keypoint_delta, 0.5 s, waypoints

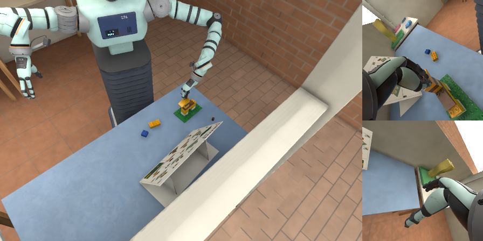R -499 672 578, 0 100 0, 2 0 -100, 81, tips 13 -10 103, 18 89 104, 3 89 105. L 84 995 830, 0 100 0, 70 0 71, 6, tips 14 -29 105, 18 -47 105, 3 -50 105. Camera 1156, 5 83 55, 100 -6 0

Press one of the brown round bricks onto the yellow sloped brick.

R501500500t500500500 L501498500496500495505500504t500490497i500503499m501507497
